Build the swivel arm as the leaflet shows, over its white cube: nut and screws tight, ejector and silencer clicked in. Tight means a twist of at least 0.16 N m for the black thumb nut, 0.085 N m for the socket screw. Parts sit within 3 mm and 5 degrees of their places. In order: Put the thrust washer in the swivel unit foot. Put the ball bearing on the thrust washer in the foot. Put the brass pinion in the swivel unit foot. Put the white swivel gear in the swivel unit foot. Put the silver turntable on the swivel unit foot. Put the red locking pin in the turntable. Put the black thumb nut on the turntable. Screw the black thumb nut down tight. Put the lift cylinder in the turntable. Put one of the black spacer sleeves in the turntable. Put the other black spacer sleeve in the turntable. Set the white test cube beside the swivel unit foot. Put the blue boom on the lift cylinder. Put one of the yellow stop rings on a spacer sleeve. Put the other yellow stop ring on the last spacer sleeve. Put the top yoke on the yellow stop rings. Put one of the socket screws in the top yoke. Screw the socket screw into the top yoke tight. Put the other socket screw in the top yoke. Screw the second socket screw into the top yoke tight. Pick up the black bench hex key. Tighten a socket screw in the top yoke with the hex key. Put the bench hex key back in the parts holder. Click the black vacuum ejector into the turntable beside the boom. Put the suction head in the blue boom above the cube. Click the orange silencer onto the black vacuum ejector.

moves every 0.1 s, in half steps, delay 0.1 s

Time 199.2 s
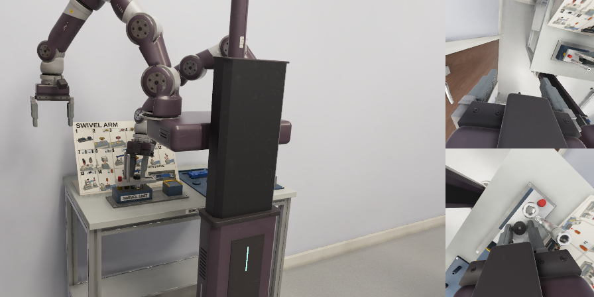C513 R424618601496595470401500516029e473512611 L365565558500600499586500551094e412455554

R501498497500600500500
R501498497500612500500
R501498497500616500492
R501498497499616498500
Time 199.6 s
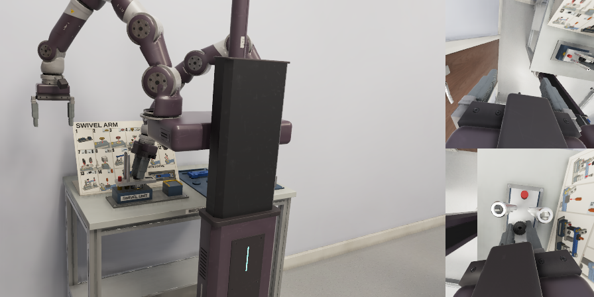C513 R424618601478595480433500574027e477506607 L366565558500600499586500551094e412455554

R501498497497614499500
R501498497498606501500
R501498497498592501500
R501498497498562501500
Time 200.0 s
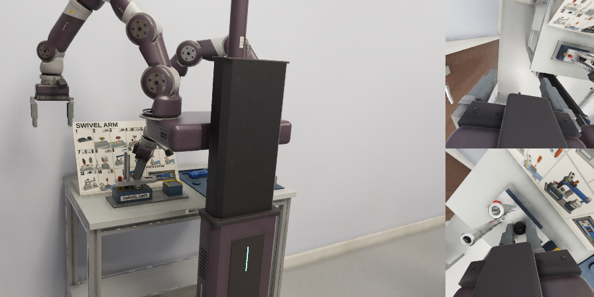C513 R424618601471596507521499598027e465497597 L365565558500600499586500551094e412455554

R503498497499528503500
hold
hold
hold
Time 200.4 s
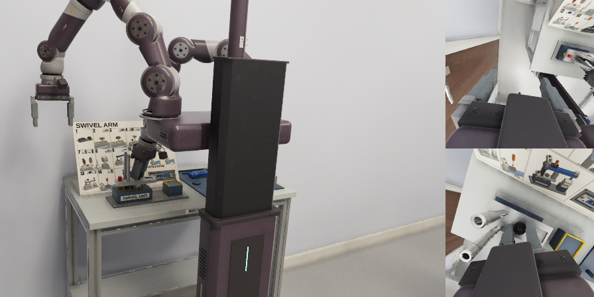C513 R424618601473595513540499592027e463497596 L366565558500600499586500551094e412455554

R501498497497466499515
R501498497497432499507
R502498499497410499500
R504498501499398498500e571538539 Le497500499
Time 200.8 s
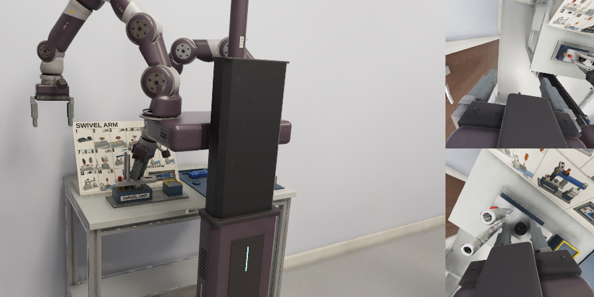C513 R424618601471596505516500599040e467498599 L365565558500600499586500551094e412455554

R506498500500390500500
R504498499498386501500
R502498499498384501500
R503500501498388501500
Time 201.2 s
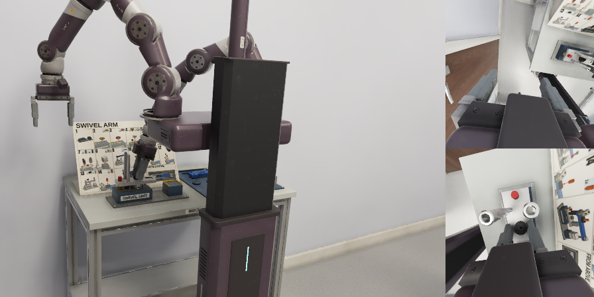C513 R424618601480596479430500572034e478509608 L366565558500600499586500551094e412455554

R500500500498400501500
R502498499498422501486
R504498499499482503500
R502498499501546502500
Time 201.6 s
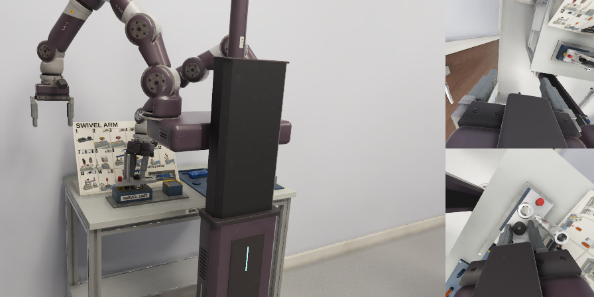C513 R424618601496595470401501515027e475513610 L365565558500600499586500551094e412455554

R502498499500586500500
R502498499500606500493
R502498499502614499500
R502498499499616498500
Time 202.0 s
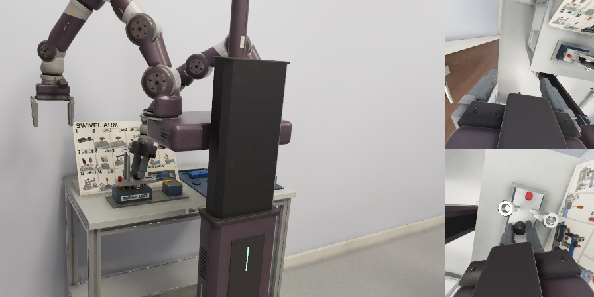C513 R424618601478595480432500573027e479507606 L366565558500600499586500551094e412455554

R502498499498608501500
R501498497498602501500
R501498497498594501500e424462465 Le502500499
R501498497496584501514
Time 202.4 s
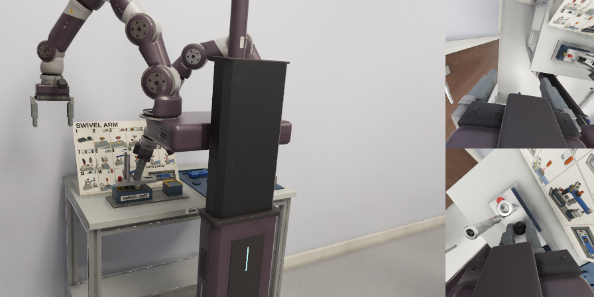C513 R424618601470595503505499600027e468498599 L365565558500600499586500551094e412455554

R501498497496540499508
R503498497497472499500
R502498499497426499500
R503498501499406498500
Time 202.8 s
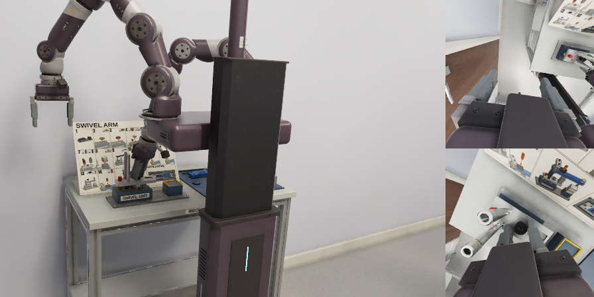C513 R424618601471596504515500599035e469499600 L365565558500600499586500551094e412455554

R504498501500394500500e557538535 Le497500499
R504498499500388500500
R502498499498386501500
R502500499498386501500
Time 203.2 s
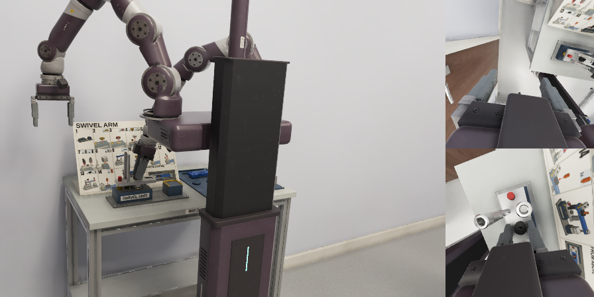C513 R424618601475596485448500585035e477505606 L366564558500600499586500551094e412455554

R502500499498394501500
R503498501498406501500
R504498499498448501486
R504498499501514502500
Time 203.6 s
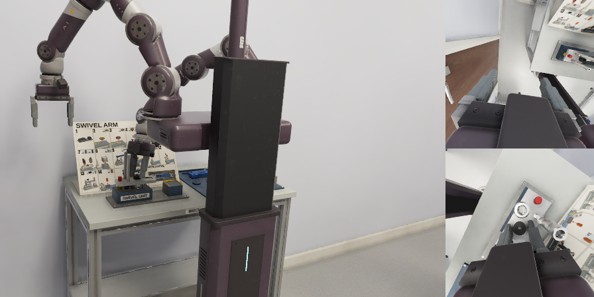C513 R424618601496595470401501516030e474512610 L365565558500600499586500551094e412455554

R501500497501570502500
R501498497500600500500
R501498497500612500492
R501498497499616498500
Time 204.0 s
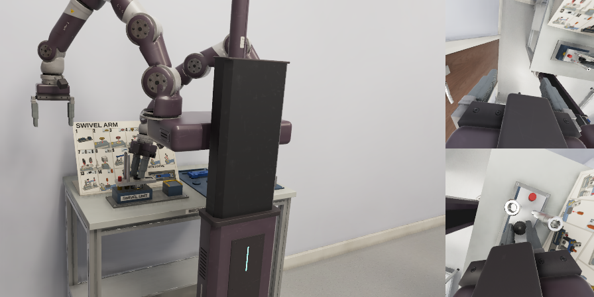C513 R424618601480595477424500565027e478507607 L366565558500600499586500551094e412455554

R501498497499616498500
R501498497498610501500
R501498497498604501500
R501498497498594501500
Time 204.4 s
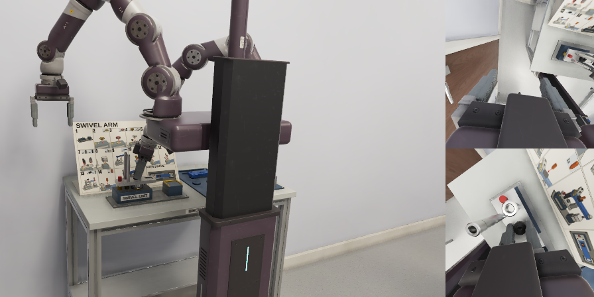C513 R424618601470595497489499599027e473501602 L365565558500600499586500551094e412455554

R503498497496558501514
R501498497496492501507
R501498496496438501500
R502498499498408501500e570532537 Le497500499
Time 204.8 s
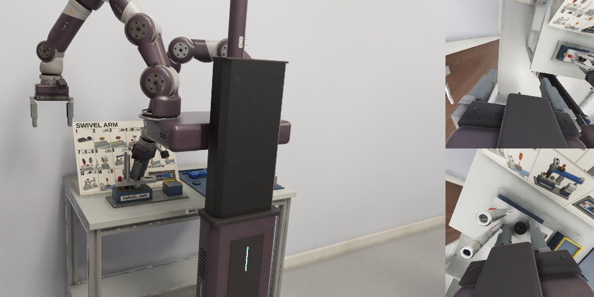C513 R424618601471596506519500598034e468498599 L365565558500600499586500551094e412455554

R504498501499394498500
R502498499499388498500
R502500499500386500500
R502500499498386501500
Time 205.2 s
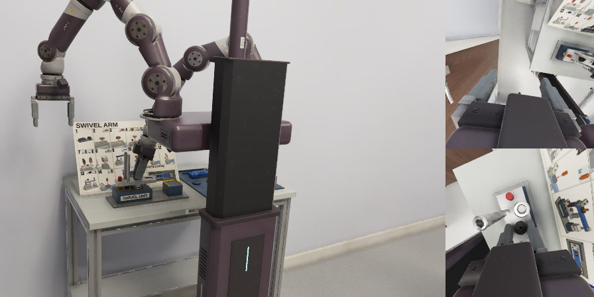C513 R424618601475596486451500587034e477504605 L366565558500600499586500551094e412455554

R502498499496390501500
R503498501498402501500
R503498501498436501487
R502498499498502501500
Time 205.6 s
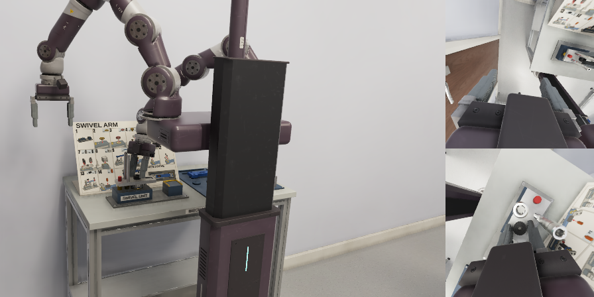C513 R424618601495595471402501518033e474513610 L365565558500600499586500551094e412455554

R501498497501560502500
R501498497501596502500
R501498497500610500492
R501498497499616498500
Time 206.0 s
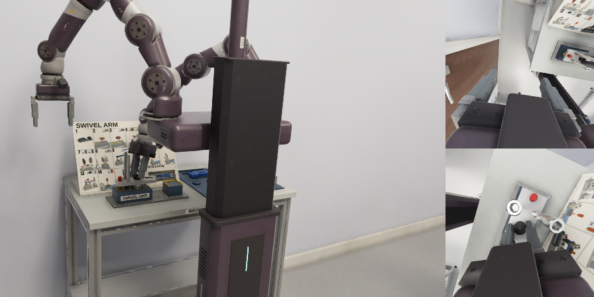C513 R424618601484595474415500553027e477509609 L366565558500600499586500551094e412455554

R501498497499614498500
R501498497500608500500
R501498497498602501500
R501498497496592501500
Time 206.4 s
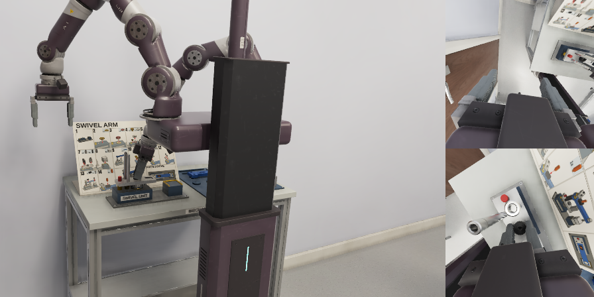C513 R424618601471596499493499600027e470499600 L365565558500600499586500551094e412455554

R501498497496580501500
R503498497498550501500
hold
hold
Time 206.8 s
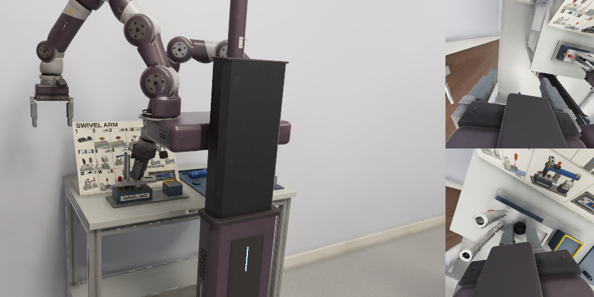C513 R424618601473596513539499592027e462497596 L365565558500600499586500551094e412455554

hold
R501498497498468501514
R501498496497434499507
R503498497497412499500e567526536 Le497500499
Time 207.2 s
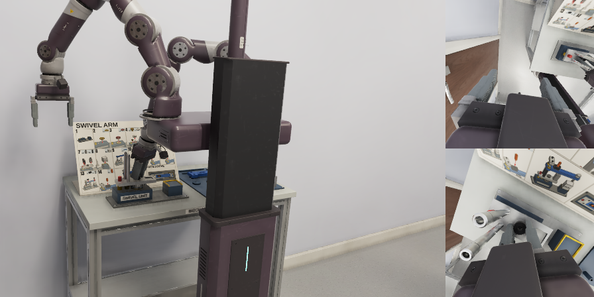C513 R424618601472595510530499595039e464497597 L365565558500600499586500551094e412455554

R504498501498400501500
R505498502498392501500
R504496501500390500500
R502498499500386500500
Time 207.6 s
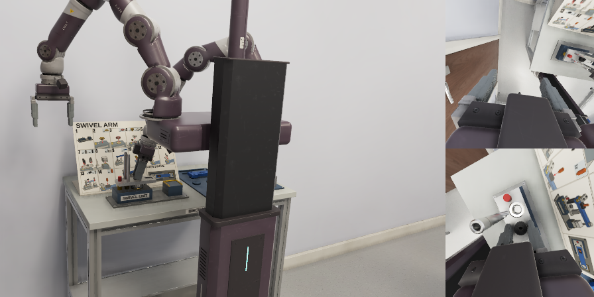C513 R424618601474596488459500591034e478505605 L366564558500600499586500551094e412455554

R500500500498386501500
R500498500498400501500
R504498499498418501487
R504498499498474501500
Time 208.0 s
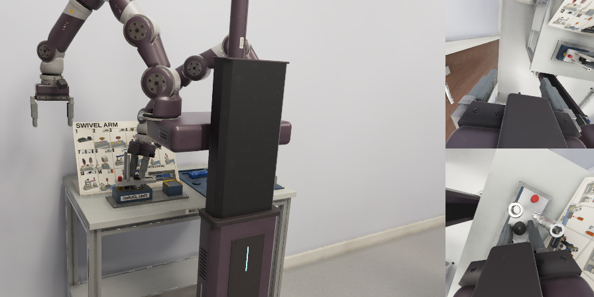C513 R424618601491596472405501531034e476512610 L365565558500600499586500551094e412455554

R502498499501540502500
R502498499501584502500
R502498499500606500493
R502498499499614498504
